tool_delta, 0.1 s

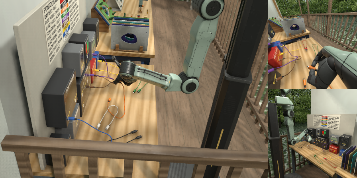R -39 814 1323, -51 78 35, 69 14 71, 1, tips 22 40 128, 25 67 130, 8 54 76, -14 52 68. Base. Camera 964, 3 54 84, 100 -6 0

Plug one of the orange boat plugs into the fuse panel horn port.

R520473451510509487499t502508497i502492496m500500500r500500501 B500500500
